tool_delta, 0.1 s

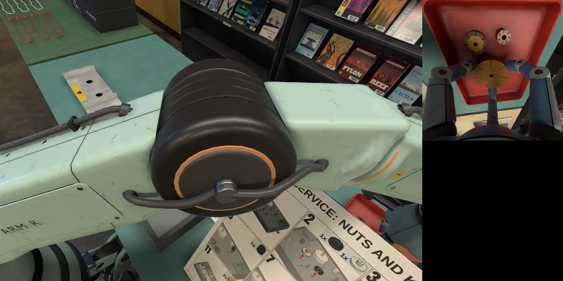R 389 465 139, 14 99 1, 98 -14 15, 57, tips 0 -39 147, 31 17 146, -31 18 146. Base. Camera 1295, 5 75 66, 100 -6 0

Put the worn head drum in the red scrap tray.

R499500502500500500485t500509498i493495498m508494497 B500500500
